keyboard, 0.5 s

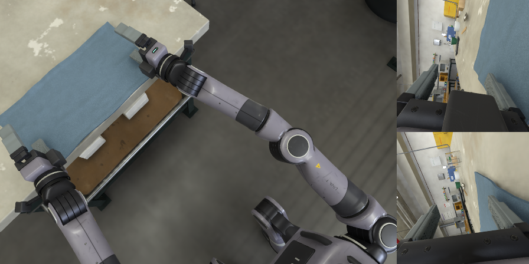R -182 608 392, -80 14 59, 11 99 -9, 94. L -414 604 133, -66 13 74, 9 99 -10, 94. Camera 1521, 0 97 24, 100 0 0

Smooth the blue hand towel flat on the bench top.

R> d1 f2 s1 L> f3 s2
